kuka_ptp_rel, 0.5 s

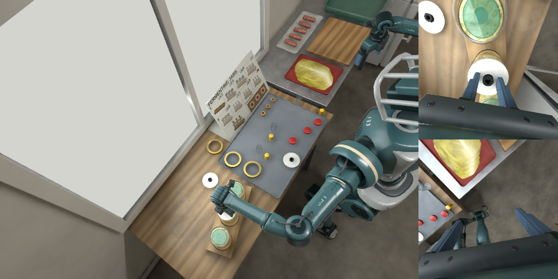R joints 100 73 -81 115 -79 105 -127, 379 -335 285, 0 0 -100, -17 -99 0, 110. L joints 66 102 -76 83 -84 81 -96, 285 651 161, 0 0 -100, -98 -21 0, 34. Torso joints 394. Base. Camera -50 750 1400, 47 -18 -87, -60 -78 -16

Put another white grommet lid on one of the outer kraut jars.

R: PTP_REL {A1 -0.06, A2 0.00, A3 -0.04, A4 0.00, A5 -0.05, A6 -0.07, A7 -0.01}
L: PTP_REL {A1 3.66, A2 3.24, A3 1.64, A4 16.96, A5 -1.50, A6 3.98, A7 14.12}
L: GRIP(37.3)
